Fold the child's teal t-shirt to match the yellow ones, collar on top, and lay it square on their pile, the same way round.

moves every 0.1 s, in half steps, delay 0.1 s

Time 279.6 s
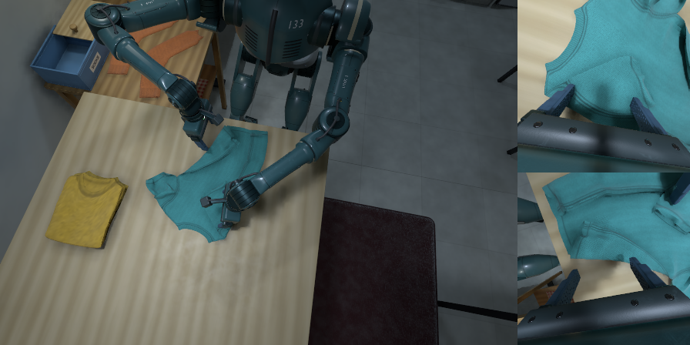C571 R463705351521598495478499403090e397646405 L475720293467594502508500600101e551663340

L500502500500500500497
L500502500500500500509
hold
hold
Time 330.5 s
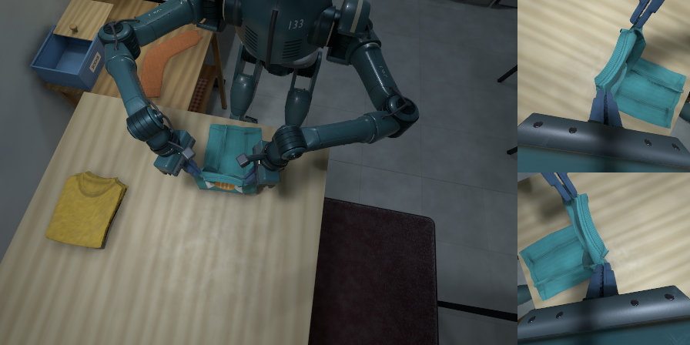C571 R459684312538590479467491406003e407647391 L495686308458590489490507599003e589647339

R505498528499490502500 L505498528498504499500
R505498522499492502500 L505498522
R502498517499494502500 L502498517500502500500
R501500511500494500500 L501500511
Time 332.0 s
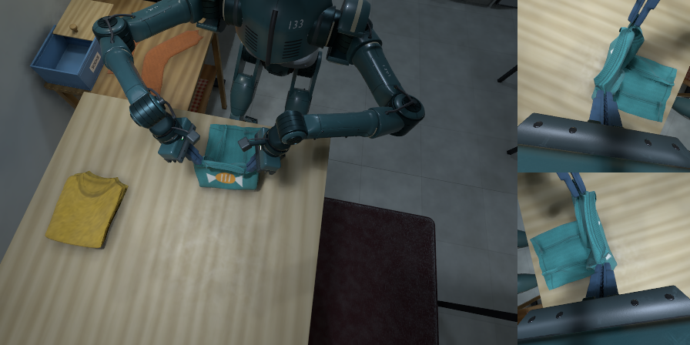C571 R460683320538590481478489403003e403647395 L496685316458590489493509599003e592647339

R502502515498496501500 L502502517
R503502519498494501500 L503504521498504499500e508494502
R502504525498494501500 L504504526498504499500
R501506529497492503500 L503504530496504499500
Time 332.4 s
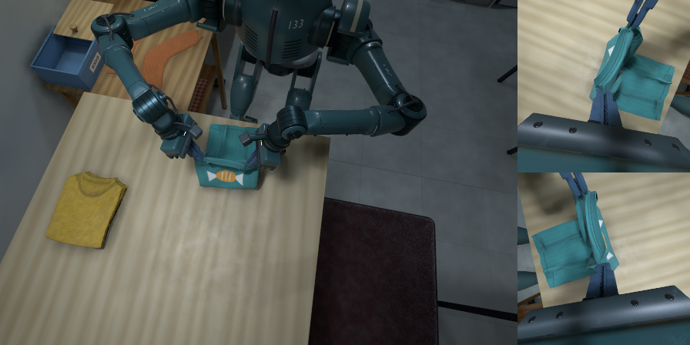C571 R461683323538590481480488403003e402647397 L496686319458590488495511599003e593646340

R504508532497492503500 L502508532496504499500
R503508534497492503500 L503510534496504499500
R503510536495490503500 L505510536496504499500
R503512536495490503500 L502510538494504498500
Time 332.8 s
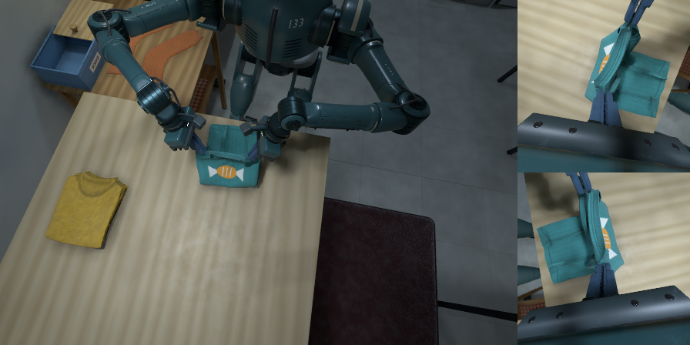C571 R461685330537591481486485402003e399647401 L497687326458590487498513599003e595646340

R503514536495490503500 L503512536494506498500
R503514536497490503500 L503514534496506499500
R503514536497490503500 L504514532496504499500
R503514534495490505500 L503514534496504499500
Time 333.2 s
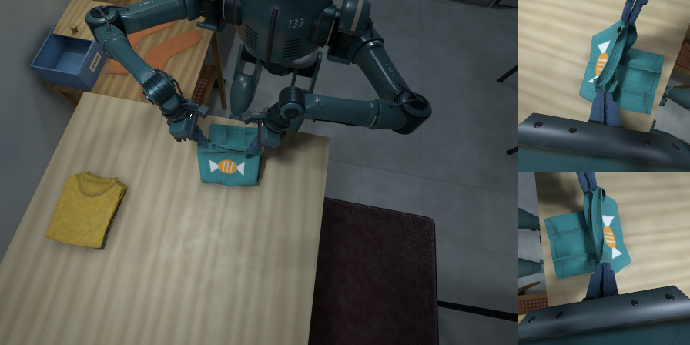C571 R462688337537591480493481402003e395649406 L497689333458589485501517598003e596646340

R504514532495490505500 L504514532494504498500
R504516532497492503500 L506516533494504498500
R504520532497492503500 L504518532496504499500e502498501
R502522532495492505500 L504520532496504499500
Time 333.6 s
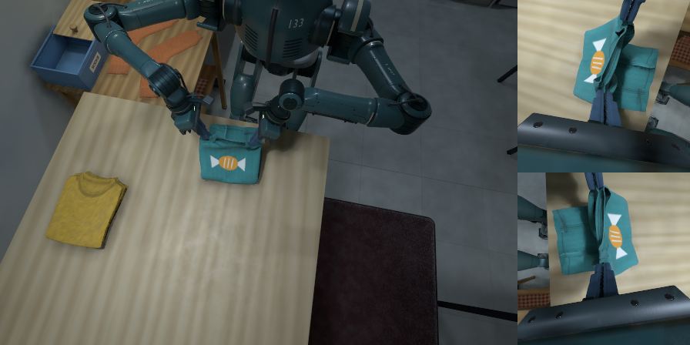C571 R463691344536591479500478403003e393650411 L498692340458589483504521598003e596647341

R502522532495492505500 L505522530494504498500
R502522532495492503500 L505524530494504498500
R505526530497492503500 L503526530494504498500
R503528528497492505500e494502515 L503528528494504498500
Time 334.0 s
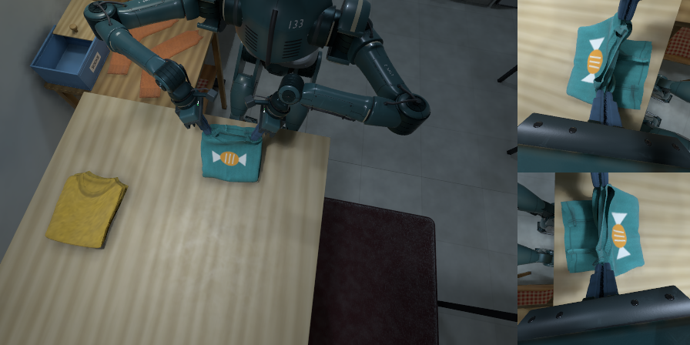C571 R463696352534591478507474404003e390653416 L499698348458589480507525597003e595648340

R504528526495492505500 L504528526494504498500
R502526523495492503500 L504528526496504499500
R501528521497494503500 L502528523496504499500
R501530521497494503500 L501530519496504501500
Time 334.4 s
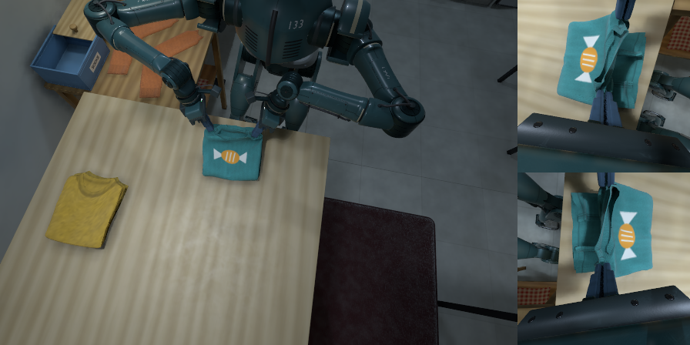C571 R464701356533591477513471405003e389654418 L499703353458588478510528595003e594650340

R502528517495494503500 L502530517494504500500
R500526515495494503500 L502526515
R501524513497496503500 L503524513496502499500
R501522511498496501500 L502520509
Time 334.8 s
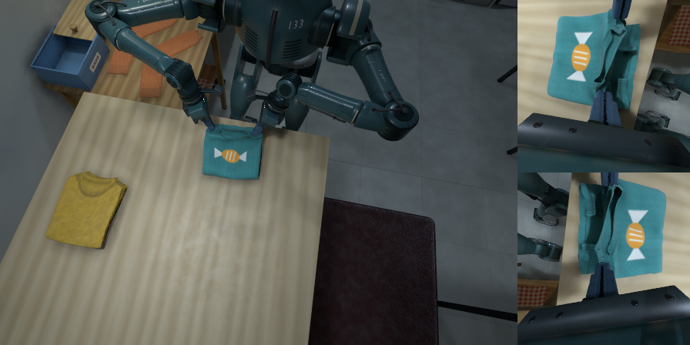C571 R464707360532591475518469407003e389656421 L500709356457587476512532594003e592654339

R500518506 L500516506498502499500
R498514506499498502500 L501514504498502499500
R501508504 L501510504
R501504502
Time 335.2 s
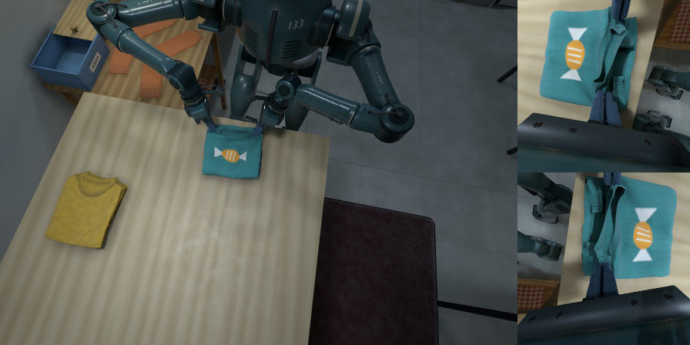C571 R464711362532591475520468407003e388658422 L500713358457587475514533593003e591656339

R500502500 L500502500
hold
R500500500498500499500
hold
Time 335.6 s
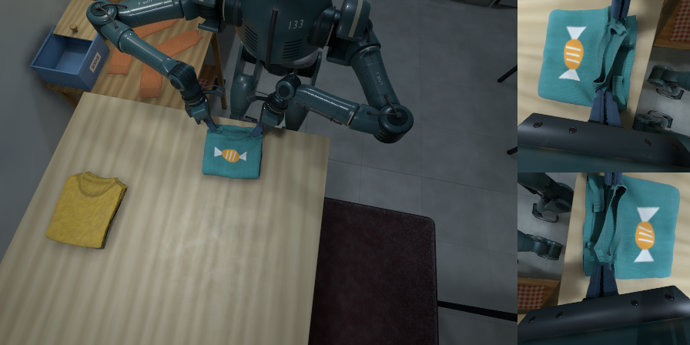C571 R465712362531592475520468408003e388658422 L500713358457587475514533593003e591657339

hold
R499502502 L499502502
L501502504
R498504506 L500504506498500501500e496496499
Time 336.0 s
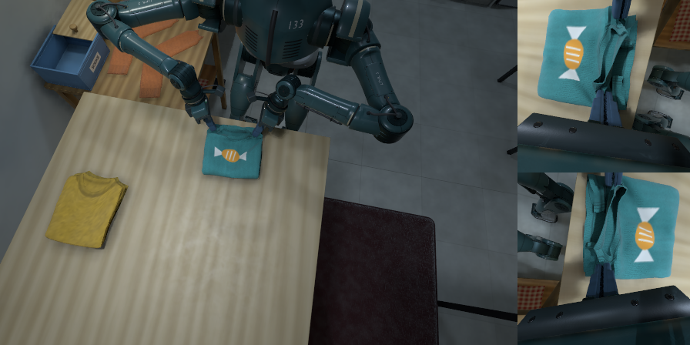C571 R465712362532591474520467408003e388658422 L500714358457587475514533593003e591657339

R500506508498500501500 L502506509
R500508508 L502506509
R500506508 L502506509
R500506508498498501500 L502506509
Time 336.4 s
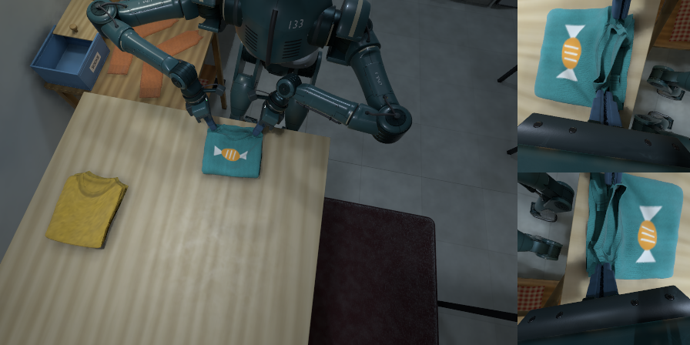C571 R465713364531591473520466408003e388658423 L500715360457586474513534593003e590657339

R500506508 L501508511498500499500
R498506506 L502506509
R499504504
hold
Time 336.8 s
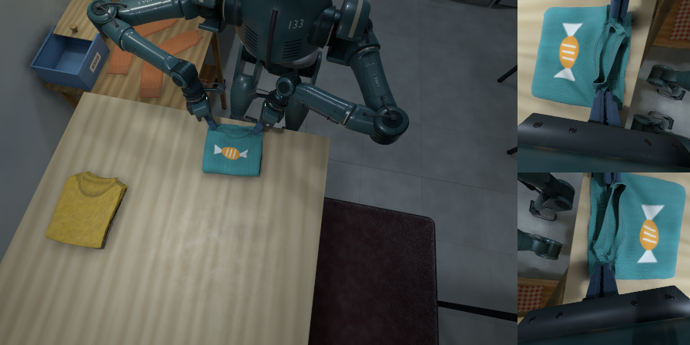C571 R464714365531591472521465409003e388659425 L500716362457586473513535593003e589658338

hold
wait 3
R500498494500500500531 L500498494500500500531
R501494488 L499494489
R502492486 L499492487
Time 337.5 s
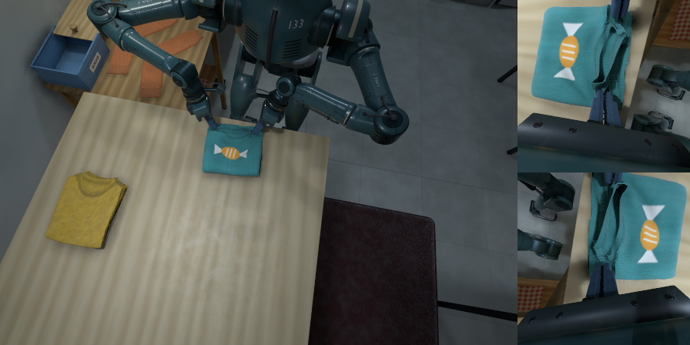C571 R464714365531591472521465409005e388659425 L500716361457586474513535593008e589658338

R503490488 L501492488
R502490494 L502492492
R499492498 L503492497
R498494501 L501492502
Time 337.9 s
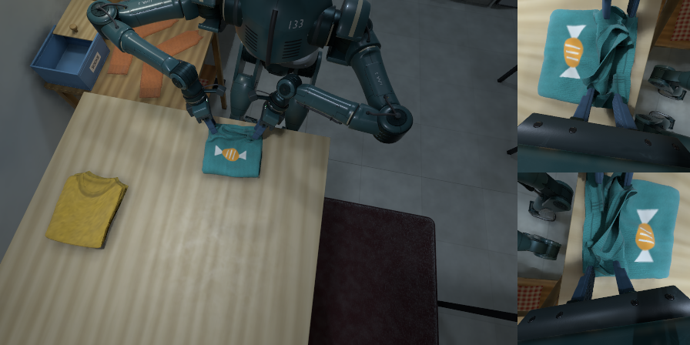C571 R465712363531591472521465409034e388658423 L501714359457586474513535593034e591657339

R498494501 L503490505
R498490506 L506486508502500501500
R496486507502498501500 L511482507
R494480507503496503500 L513476507504500499500
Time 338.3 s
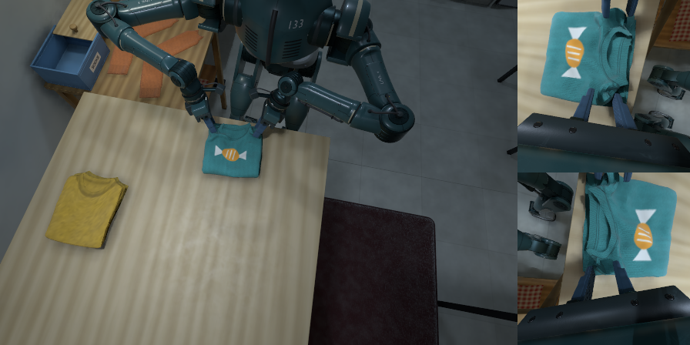C571 R464711363531591472521465409034e388658424 L501712360457586474513535593034e592656339

R492476506503496503500 L514472508507498498500
R492476506503496503500 L516472502507498498500
R490476506505496503500 L519474497509498496500
R489476501509492504500 L522476493511498497500
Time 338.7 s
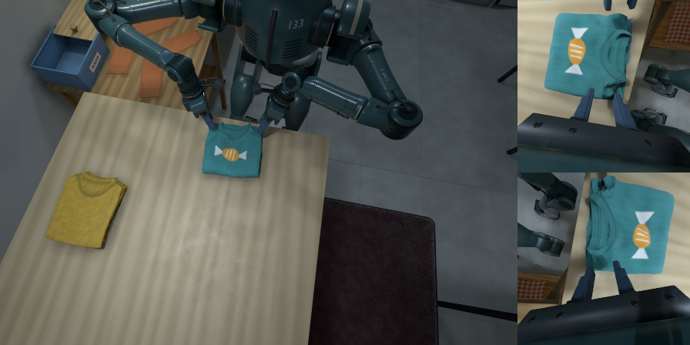C571 R463706365530592475524468409034e388656424 L504706361458588477513531594034e595652340

R488476497513488507500e505480483 L524474488511498497500
R487478495514486508500 L525478484511498497500
R486480492512486509500 L525480482511498497500
R486484490510488509500 L523486481509498496500
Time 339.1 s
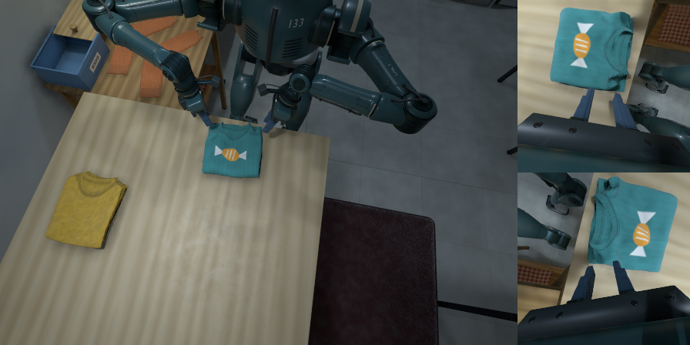C571 R461701364527595485532476408034e388652421 L509701359460590483512523597034e603649343

R488486491509490506500 L522488481507498498500
R491490494507494504500 L516494486505498497500
R495494497505496503500 L509496490504498499500
hold
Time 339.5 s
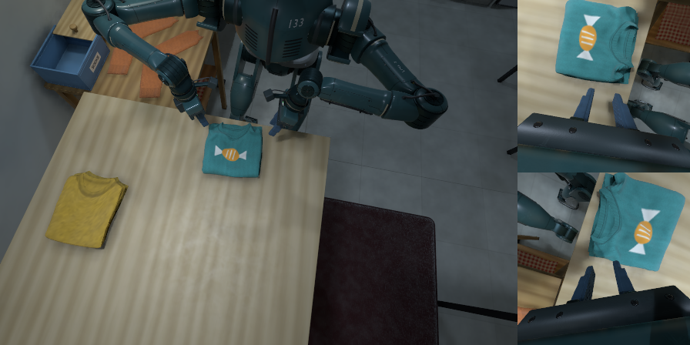C571 R458698363523597493540484410034e390650417 L514699355462592488511517598034e609648346

R500500500500500500500
hold
R500500500
R500500500500500500540 L502500501
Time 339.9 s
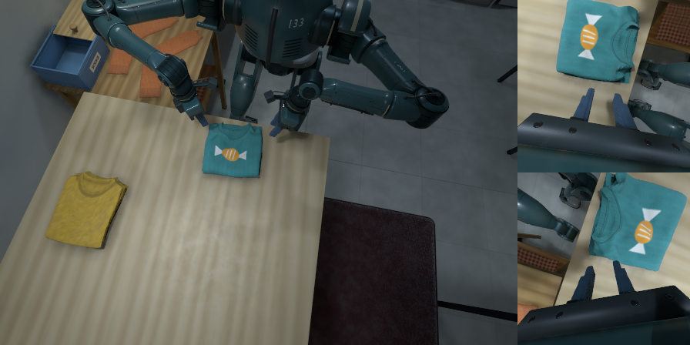C571 R458698362523597494541485410034e390650417 L514698355462592489511516598034e609648346

R501500496500502500540
R504500493501504502540
R510502486501508502540
R515502481503512505534
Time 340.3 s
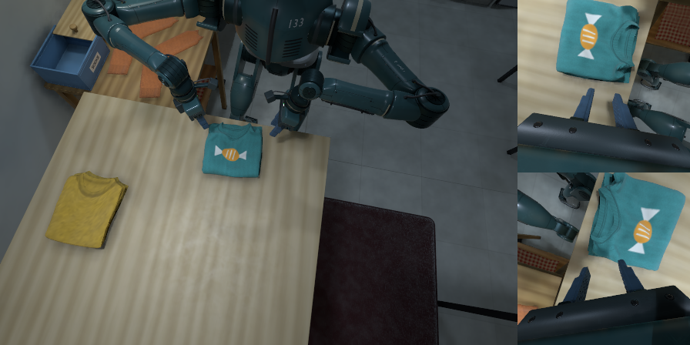C571 R458698362522597494540485409056e391650416 L514698355462592489511516598034e609648346

R519506474504516507500
R523508469504520509500
R523510469504522507500
R523512469504522507500e531488454
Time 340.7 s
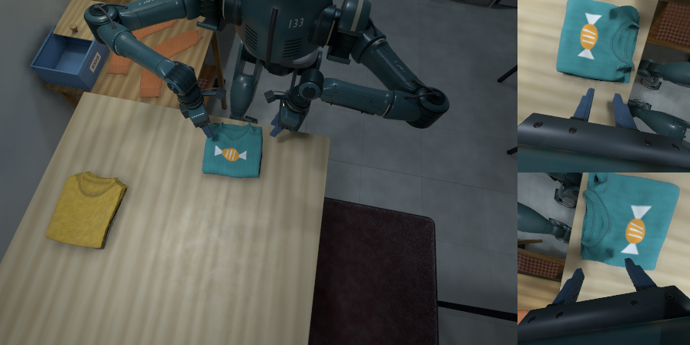C571 R463699356516599494528490405083e396649405 L514698355462592489511516598034e609648346

R522516471504522509500 Le499496502
R522518471504522509500
R519518474504522509500
R519520476506522508500
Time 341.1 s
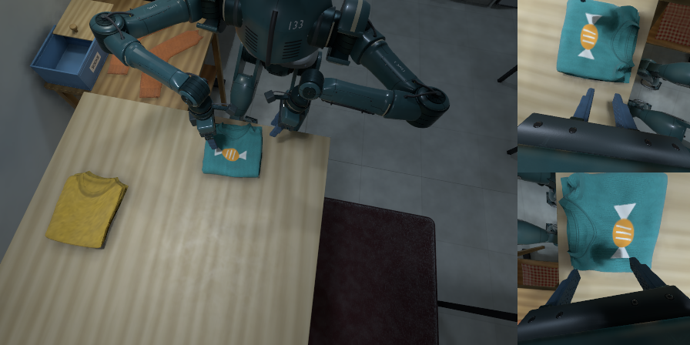C571 R467702350510599495514494401090e401647398 L514698355462592489511516598034e610648346

R519524476504522507500
R519528476504520507500
R513532483502516507500
R507534489503512505500
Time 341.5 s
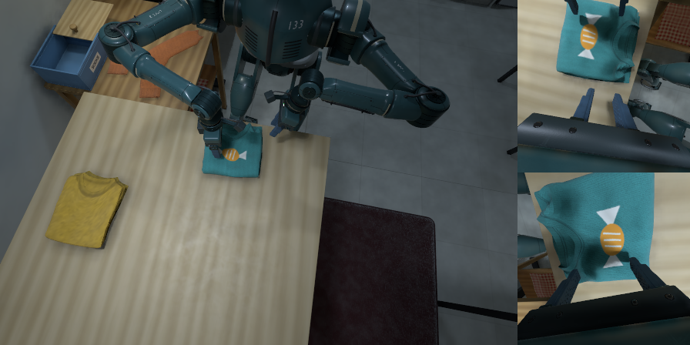C571 R471707345504600498499498400090e408648390 L514698355462592489511516598034e610648346

R503530495501506502500
R503526497
R501518498
R500512500
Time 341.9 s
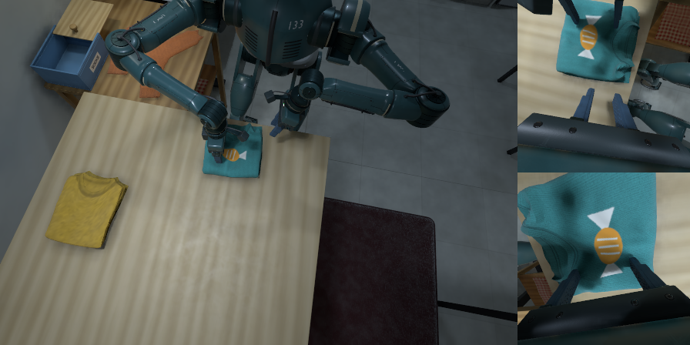C571 R472714344501600500494500400090e411651387 L514698355462592489511516598034e610648346

hold
hold
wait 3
R500502500
R500504500
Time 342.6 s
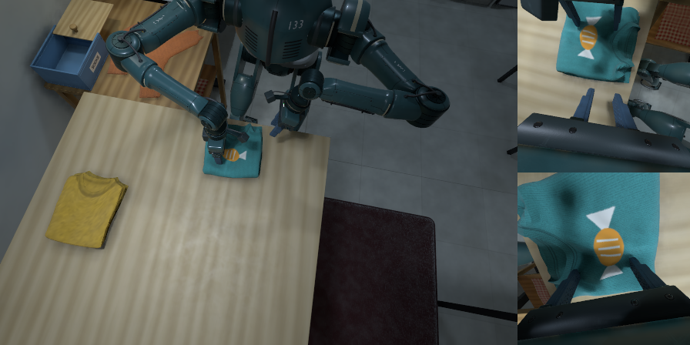C571 R472715344501600499494499400090e411652387 L514698355462592489511516598034e610648346

R500506500
R500506500
R500506500
R500506500
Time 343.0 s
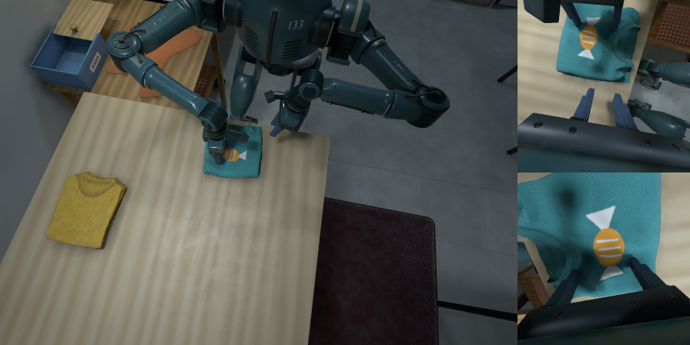C571 R472716344501600499494499400090e411652387 L514698355462592489511516598034e610648346

R500506500
R500506500
hold
R500504500
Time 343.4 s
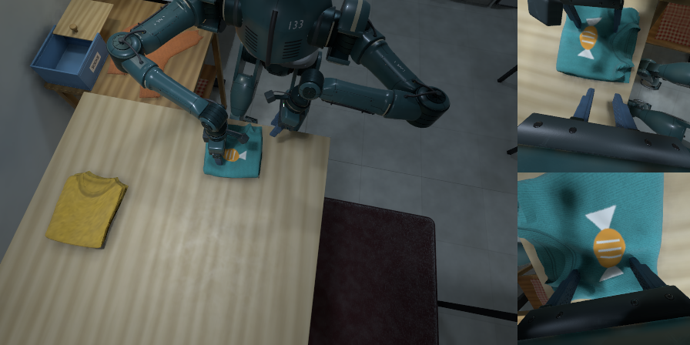C571 R472717344501600499494499400090e411653387 L514698355462592489511516598034e610648346

hold
R500504500
hold
hold
hold
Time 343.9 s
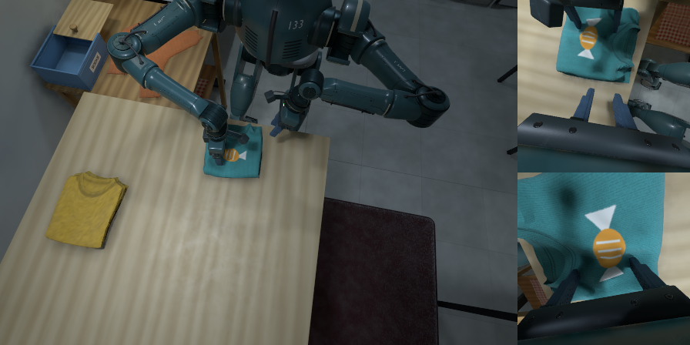C571 R472718343501600499494499400090e411653387 L514698355462592489511516598034e610648346

hold
R498504501
R494504500500502500500
R485504502
R475504502
R468504502502502501500
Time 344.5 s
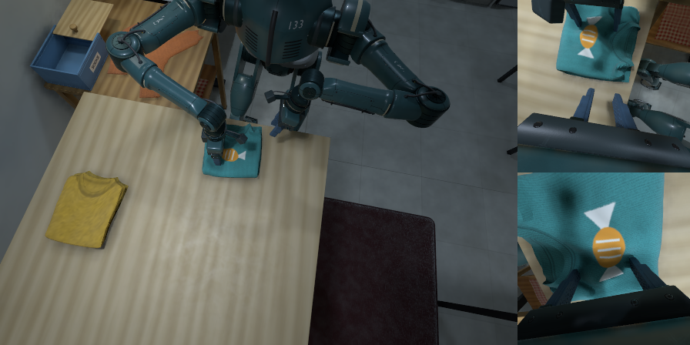C571 R470718344501600498493499400090e410653388 L515698355462592489511516598034e610648346

R468504504
R465506505502502501500
R466506503
R466504503502502501500
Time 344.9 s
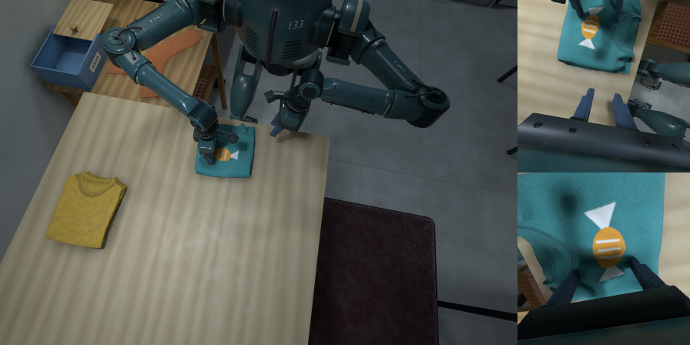C571 R463718344501600499492499400090e406653392 L515698355462592489511516598034e610648346

R466504503
R464506505502502501500
R464506505
R466506503502504501500
